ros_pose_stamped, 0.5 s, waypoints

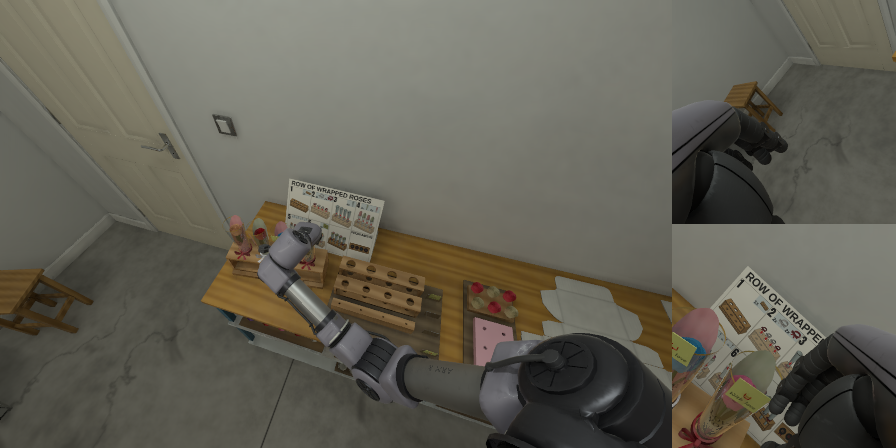R 578 -318 344, 5 -8 -100, 55 -83 10, 21, tips 15 29 124, 22 65 125, 5 65 125, -11 40 66, -27 38 60. L 476 359 333, 0 0 -100, -100 0 0, 96, tips 15 12 123, 26 -105 124, 5 -106 125, -16 -106 122, -40 -102 103. Base. Head -48 52. Camera 210 -56 1024, 41 -46 -79, -74 -67 0
right_pose: {position: {x: 0.5783, y: -0.3182, z: 0.3444}, orientation: {x: 0.957, y: 0.285, z: 0.013, w: 0.046}}
right_gripper: {position: 0.0209}
right_thumb: {thumb_x: 0.0146, thumb_y: 0.0289, thumb_z: 0.1238}
right_index: {index_x: 0.0221, index_y: 0.0650, index_z: 0.1255}
right_middle: {middle_x: 0.0050, middle_y: 0.0646, middle_z: 0.1254}
right_ring: {ring_x: -0.0113, ring_y: 0.0400, ring_z: 0.0659}
right_little: {little_x: -0.0271, little_y: 0.0377, little_z: 0.0596}
left_pose: {position: {x: 0.4762, y: 0.3589, z: 0.3334}, orientation: {x: 0.707, y: -0.707, z: 0.000, w: 0.001}}
left_gripper: {position: 0.0960}
left_thumb: {thumb_x: 0.0150, thumb_y: 0.0120, thumb_z: 0.1231}
left_index: {index_x: 0.0259, index_y: -0.1054, index_z: 0.1244}
left_middle: {middle_x: 0.0050, middle_y: -0.1062, middle_z: 0.1253}
left_ring: {ring_x: -0.0161, ring_y: -0.1063, ring_z: 0.1217}
left_little: {little_x: -0.0397, little_y: -0.1020, little_z: 0.1032}
base: {forward: 0.0000, left: 0.0000, turn_left: 0.000}
head: {pan: -0.839, tilt: 0.908}

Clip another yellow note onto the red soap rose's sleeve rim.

right_pose: {position: {x: 0.3999, y: -0.4003, z: 0.2829}, orientation: {x: 0.964, y: 0.262, z: 0.009, w: 0.040}}
right_gripper: {position: 0.0214}
right_thumb: {thumb_x: 0.0145, thumb_y: 0.0290, thumb_z: 0.1238}
right_index: {index_x: 0.0219, index_y: 0.0651, index_z: 0.1254}
right_middle: {middle_x: 0.0050, middle_y: 0.0648, middle_z: 0.1255}
right_ring: {ring_x: -0.0113, ring_y: 0.0400, ring_z: 0.0660}
left_pose: {position: {x: 0.4760, y: 0.3587, z: 0.3332}, orientation: {x: 0.707, y: -0.707, z: 0.000, w: 0.000}}
base: {forward: 0.0002, left: 0.0001, turn_left: 0.000}
